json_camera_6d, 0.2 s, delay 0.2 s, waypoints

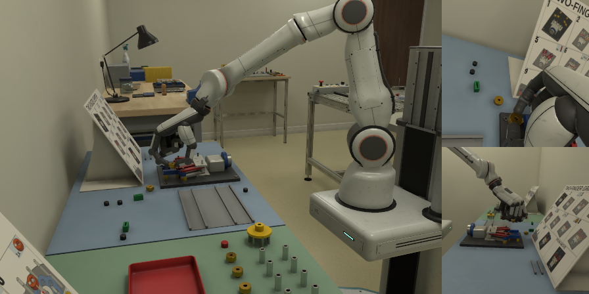R -148 63 1170, -2 99 12, -98 -4 21, 7, tips 25 46 154, 26 86 156, 9 64 89, -15 60 80, -31 60 72. Base. Camera 1264, -2 -96 -28
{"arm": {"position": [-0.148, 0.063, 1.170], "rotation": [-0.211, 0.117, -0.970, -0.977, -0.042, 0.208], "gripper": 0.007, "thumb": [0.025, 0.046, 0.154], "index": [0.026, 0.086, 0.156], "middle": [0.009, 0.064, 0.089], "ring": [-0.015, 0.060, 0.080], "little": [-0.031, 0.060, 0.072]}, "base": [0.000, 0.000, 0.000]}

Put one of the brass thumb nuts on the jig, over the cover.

{"arm": {"position": [-0.102, 0.040, 1.208], "rotation": [0.022, 0.122, -0.992, -0.999, 0.032, -0.018], "gripper": 0.000, "thumb": [0.026, 0.058, 0.149], "index": [0.028, 0.074, 0.151], "middle": [0.009, 0.064, 0.089], "ring": [-0.015, 0.061, 0.079], "little": [-0.031, 0.060, 0.072]}, "base": [0.000, 0.001, 0.000]}
